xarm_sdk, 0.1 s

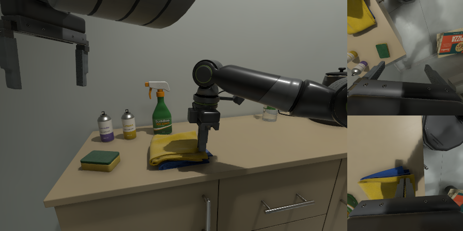R 494 -173 52, 8 2 -100, -65 76 -3, 4. L 667 102 266, 10 12 -99, -21 97 9, 110. Camera 299 244 286, 55 -79 -29, -83 -56 -4
right.set_servo_cartesian([493.9, -173.4, 52.5, -178.0, 4.1, -139.6])
right.set_gripper_position(28)
left.set_servo_cartesian([667.2, 102.4, 266.3, 174.7, 7.1, -168.5])
left.set_gripper_position(850)

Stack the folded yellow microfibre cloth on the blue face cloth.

right.set_servo_cartesian([491.2, -170.4, 52.7, -180.5, 3.8, -139.3])
right.set_gripper_position(40)
left.set_servo_cartesian([667.2, 102.4, 266.2, 174.7, 7.1, -168.5])
